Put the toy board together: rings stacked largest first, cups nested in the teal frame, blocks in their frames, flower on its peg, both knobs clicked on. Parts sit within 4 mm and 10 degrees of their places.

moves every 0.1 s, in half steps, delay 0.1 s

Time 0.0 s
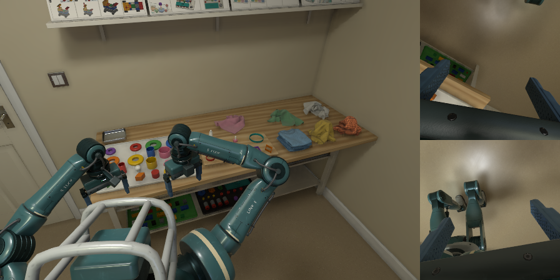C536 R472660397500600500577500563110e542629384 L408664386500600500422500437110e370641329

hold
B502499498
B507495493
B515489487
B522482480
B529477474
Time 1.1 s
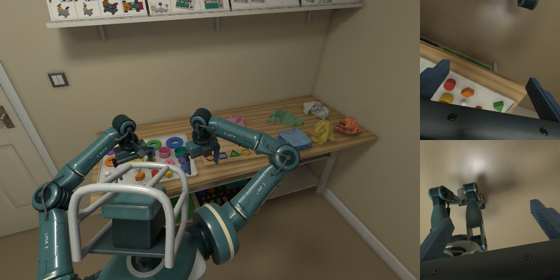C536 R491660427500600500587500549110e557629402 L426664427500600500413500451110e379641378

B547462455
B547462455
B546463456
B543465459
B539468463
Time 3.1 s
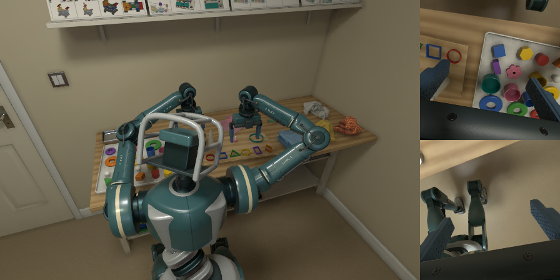C536 R536660471500600500598500520110e592629426 L474664490501600500402501481110e415641458

B546467460
B548466458
B547466459
B544468462
B537473467
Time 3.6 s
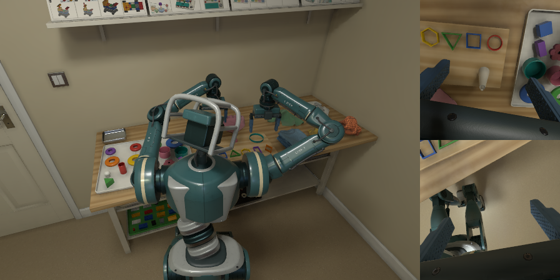C536 R562661488500600500600500505110e610629436 L504664517500600500400500495110e440641494

B528480474
B518487483
hold
hold
hold
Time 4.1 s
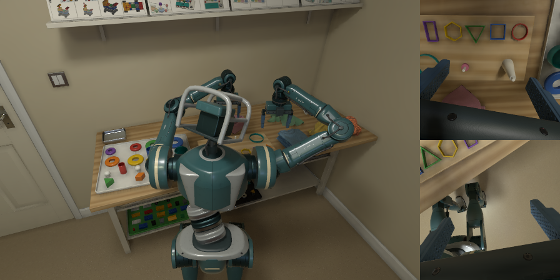C536 R572660493500600500600500500110e617629438 L515664525500600500400500501110e450641505

hold
hold
hold
hold
L491502505
L480506509498498501500e478496501
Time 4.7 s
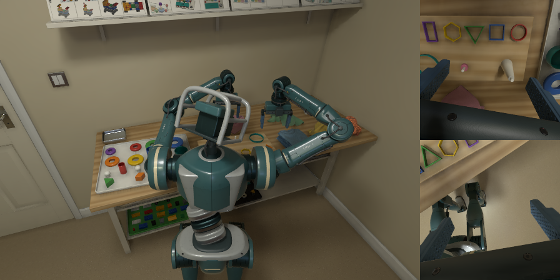C536 R571660493500600500600500500110e617629438 L514664525500600500400500501110e449641505

L468512513497496499500e464492502
L460516515497494499500e453490502
L447520521497494499500e443488498
L440522527496492500500e437486494
L429526533495492498500e432482490
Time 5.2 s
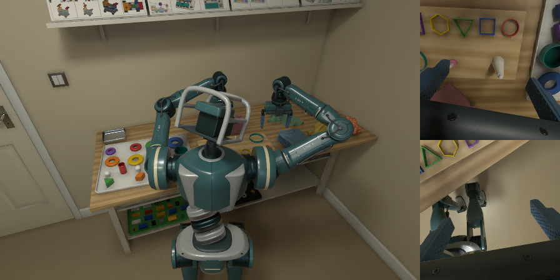C536 R571660493500600500600500500110e617629438 L502669530501600497400500495110e436639505

L423528534495492498500e430480487
L419528532495490498500
L419526532495490498500
L423528534496490500500e448520497
L424530536494492501500
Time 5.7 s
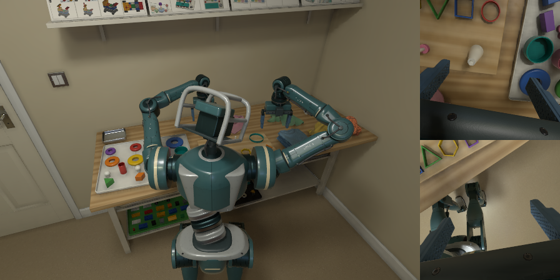C536 R571660493500600500600500500110e617629438 L481676538502600492401501487110e419639503

L424530536494492501500
L422530537496490500500
L419530536496490500500
L419530532495490498500
L424528532495490498500
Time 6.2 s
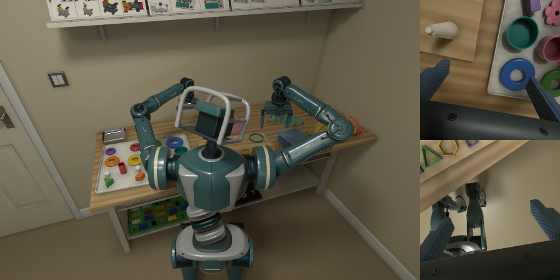C536 R571660493500600500600500500110e617629438 L460684547504599487402501478110e408646501

L426530532496490500500e473514492
L430536530496490500500
L432544530496492500500
L438552528496494500500
L451552528
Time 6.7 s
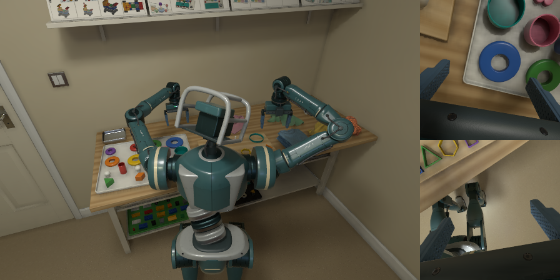C536 R571660493500600500600500500110e617629438 L442695555506598483404501471110e401652500

L462550522
L472546516
L480536509
L487526505
L494512501
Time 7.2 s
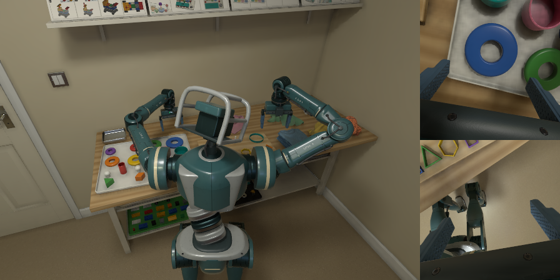C536 R571660493500600500600500500110e617629438 L435706559506598483404500471110e399657501

hold
L500502500
hold
hold
L502506499
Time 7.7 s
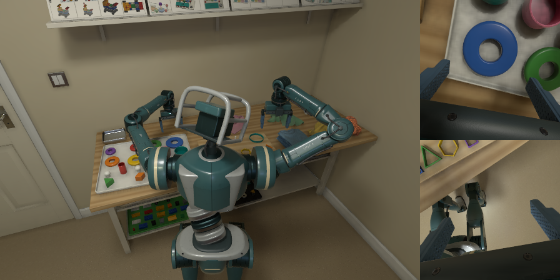C536 R571660493500600500600500500110e617629438 L434706559506598483404500470110e399658500

L502514499
L501524502
L502534503
L502544503
L501548502
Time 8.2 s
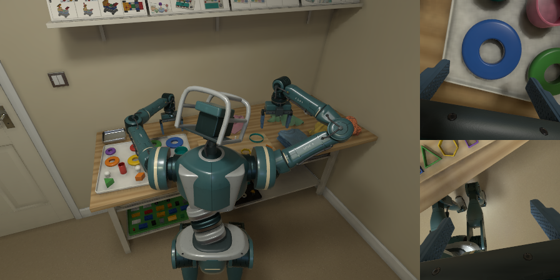C536 R571660493500600500600500500110e617629438 L435714559505598483404500471110e399661501

L499546503
L499540503
L501532502
L501522502
L500512500
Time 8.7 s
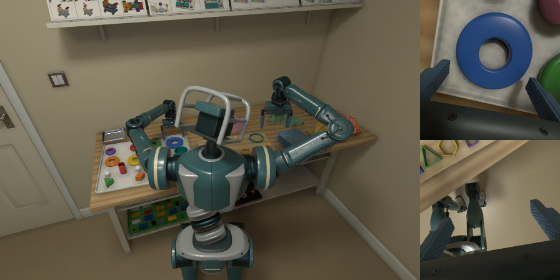C536 R571660493500600500600500500110e617629438 L435723560505598483404500471110e399666502

hold
hold
hold
L500504500
L497510499
L496516498
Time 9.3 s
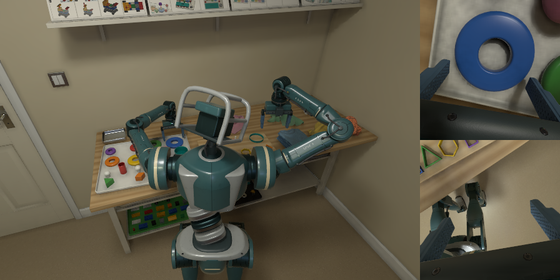C536 R571660493500600500600500500110e617629438 L435725560506598483404500470110e399666501

L497516499
L500516500
L500514500
hold
hold
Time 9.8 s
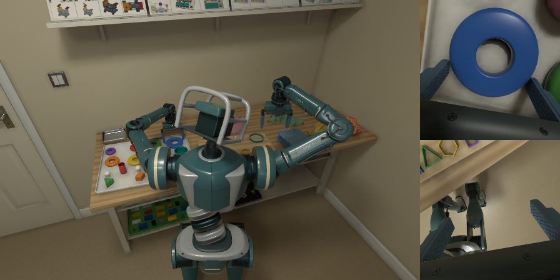C536 R571660493500600500600500500110e617629438 L434728560506598483404500471110e398668501

hold
L498500501
L498498501500500500494
L501496502
L501496502500500500494
L500498500500500500494
hold
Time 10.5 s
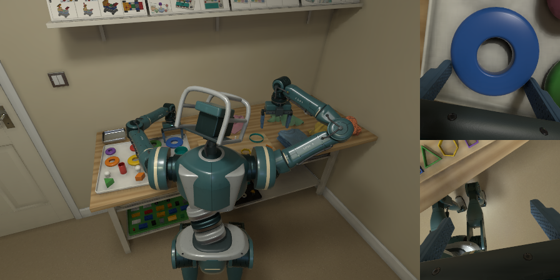C536 R571660493500600500600500500110e617629438 L434728560506598483404500471103e399668501

L500500500500500500494
hold
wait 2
L500492500e502488499
L498484501
L500476500
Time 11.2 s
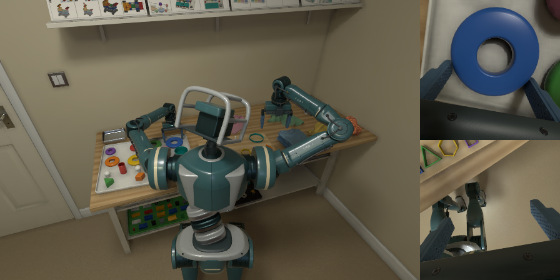C536 R571661493500600500600500500110e616629438 L434727560506598483404500471102e399666501

L500474500
L500474500
L500478500
L500486500
hold
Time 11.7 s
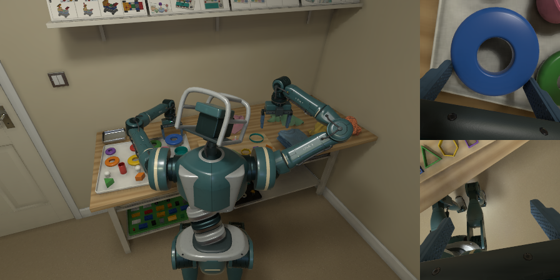C536 R571660493500600500600500500110e616629438 L434720560506598483404500471102e399663501

hold
hold
L500492500
L500484500
L500468500
L502456499
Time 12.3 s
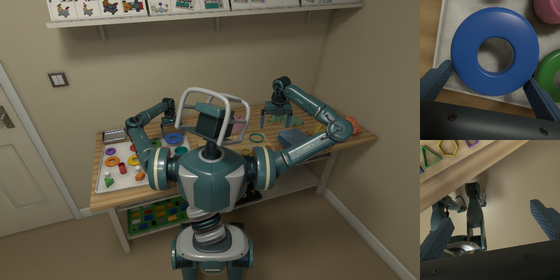C536 R571660493500600500600500500110e616629438 L434718560506598483404500471102e399662501

L501440497
L502430496
L509424495
L519424494
L533432493
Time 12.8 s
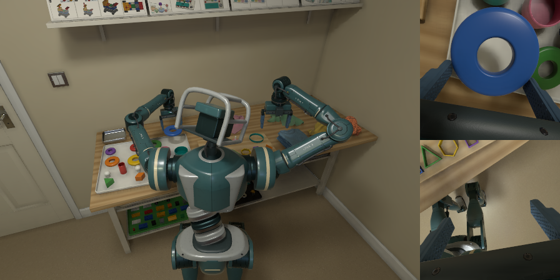C536 R571660493500600500600500500110e616629438 L435700559506598483404501470102e401654501

L549442493
L562462492
L571478492
L577492491
L578498488e538488511
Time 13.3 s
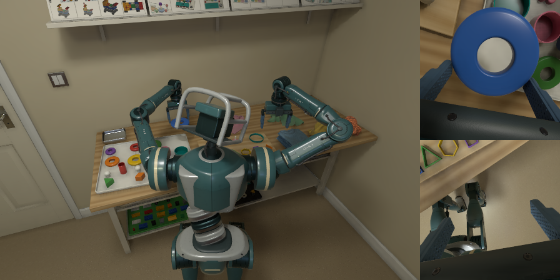C536 R571660493500600500600500500110e616629438 L451689557505598483404500471102e411650504

L578504488
L578504488
L577506486
L576502484
L573502484
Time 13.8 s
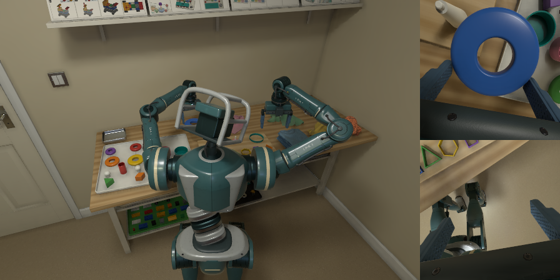C536 R571660493500600500600500500110e616629438 L472690554505598483404500471102e422649507

L569502484
L564504487
L558504493
L545504495
L534504495
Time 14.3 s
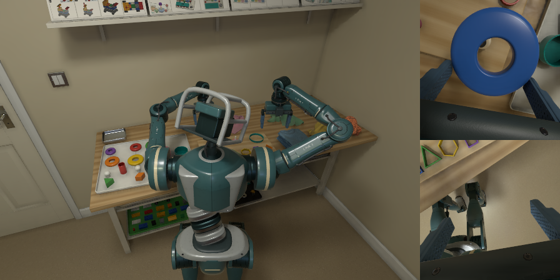C536 R572660493500600500600500500110e616629438 L490691551505598483404500471102e433649508

L519502496
L506502499
hold
hold
hold
hold
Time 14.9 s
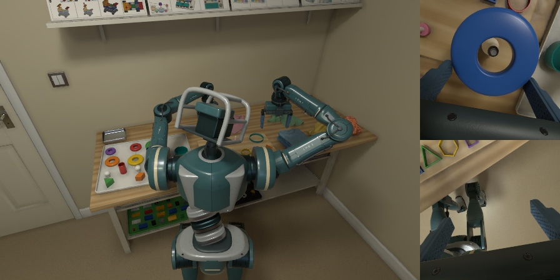C536 R571660493500600500600500500110e616629438 L492691550506598483404500471102e435649509

L500508500
L503518501
L504530500
L504538500
L503542498
L502544499
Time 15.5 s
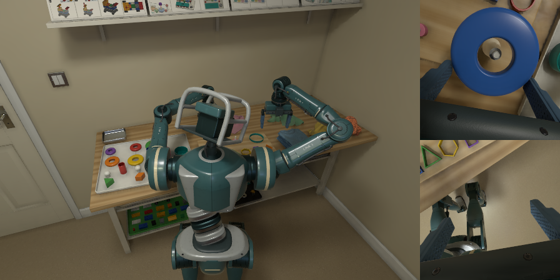C536 R571660493500600500600500500110e617629438 L493698550506598483404500471102e434653510

L502542499
L503542501e497512502
L500534500
L499526498
L499514498
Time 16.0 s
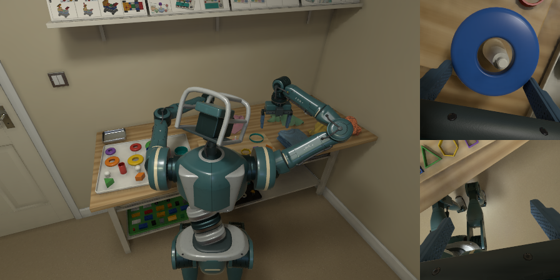C536 R571660493500600500600500500110e617629438 L493709550505598483404500471102e433657511

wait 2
L500500500
hold
L500504500
L497512499
L496520500
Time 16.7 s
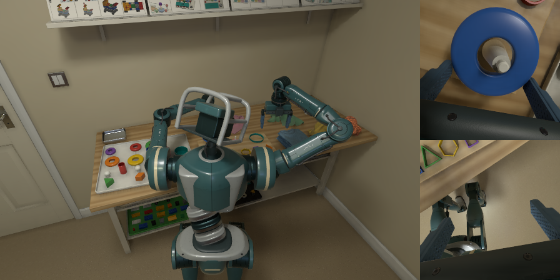C536 R571660493500600500600500500110e617629438 L493710550506598483404500471102e432658511

L496522500
L497526502
L497528499
L497528499
L500528500
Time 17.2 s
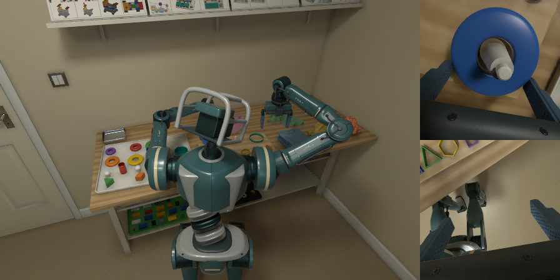C536 R571660493500600500600500500110e617629438 L492717550506598483404500471102e431661511

L501528502
L500522500
L500514500
L501510502
L501510502
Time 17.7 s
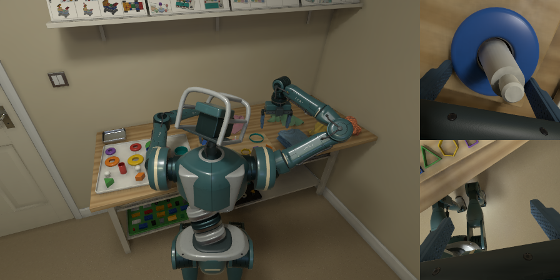C536 R571660493500600500600500500110e617629438 L492723550506598483404500471102e431664512

L501510502
L500506500
L500502500
hold
L500500500
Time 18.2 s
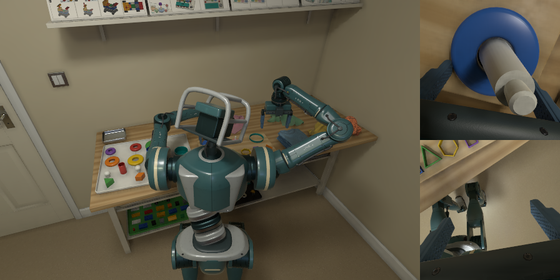C536 R571660493500600500600500500110e617629438 L492725550506598483404500471102e432664512

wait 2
L499502498
L499502498500500500514
hold
L500502500
hold
L501496502
